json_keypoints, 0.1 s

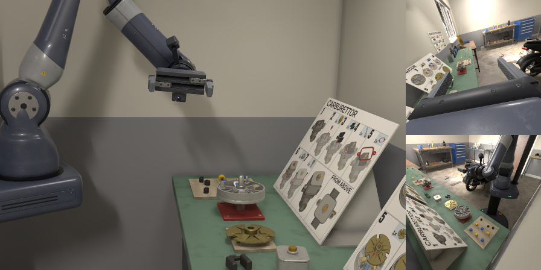R 280 -327 1144, -56 -83 -7, -83 55 8, 110. Camera -357 -1246 1276, 59 78 -20, 80 -60 2
{"arm": {"points": [346.5, -228.0, 1152.7, 333.6, -363.2, 1139.4, 225.7, -291.4, 1149.3]}}

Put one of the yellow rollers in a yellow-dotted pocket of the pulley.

{"arm": {"points": [347.0, -227.9, 1152.4, 331.2, -361.1, 1139.4, 229.2, -293.3, 1148.8]}}
